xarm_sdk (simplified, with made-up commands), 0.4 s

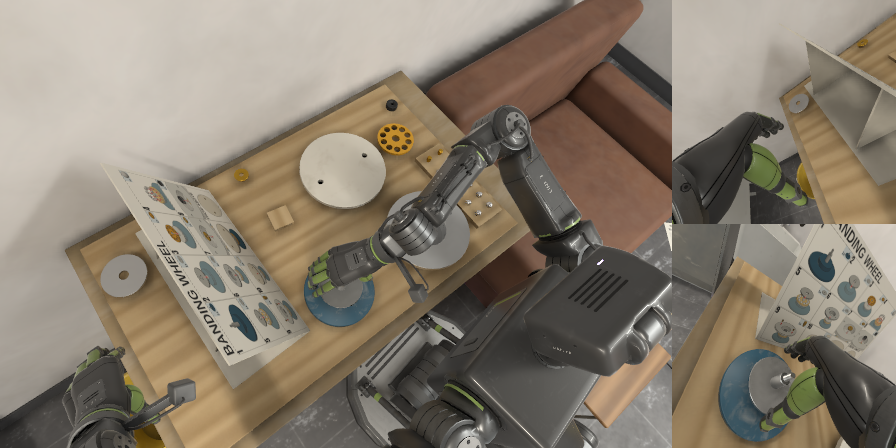R 359 141 85, 4 3 -100, 47 88 4, 96, tips 15 -13 123, 21 106 124, 4 106 125, -13 106 121, -28 105 102. L 450 522 220, 0 -1 -100, -100 9 0, 96, tips 15 12 123, 21 -106 124, 4 -106 125, -13 -107 122, -28 -104 102. Base. Camera 252 355 904, 24 -34 -91, -70 -71 8
right.set_servo_cartesian([359.1, 140.6, 85.5, 177.6, 1.2, 151.6])
right.set_gripper_position(850)
right.move_thumb(15.1, -12.5, 122.9)
right.move_index(21.4, 106.2, 124.1)
right.move_middle(3.7, 106.5, 125.1)
right.move_ring(-13.0, 106.5, 121.4)
right.move_little(-28.4, 104.5, 102.1)
left.set_servo_cartesian([449.7, 522.1, 219.5, -179.9, -0.6, -94.9])
left.set_gripper_position(850)
left.move_thumb(15.0, 12.0, 123.1)
left.move_index(21.1, -105.6, 124.2)
left.move_middle(4.0, -106.2, 125.3)
left.move_ring(-12.5, -106.9, 121.5)
left.move_little(-28.1, -104.4, 102.2)
base.move(0.0, 0.0, 0.0)

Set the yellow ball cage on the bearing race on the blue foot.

right.set_servo_cartesian([389.3, 99.0, 162.6, 178.1, 1.0, 150.2])
right.move_thumb(15.1, -12.7, 123.2)
right.move_index(21.4, 106.2, 124.2)
right.move_ring(-12.9, 106.7, 121.3)
right.move_little(-28.5, 105.0, 102.2)
left.set_servo_cartesian([449.6, 522.2, 219.5, -179.8, -0.6, -94.9])
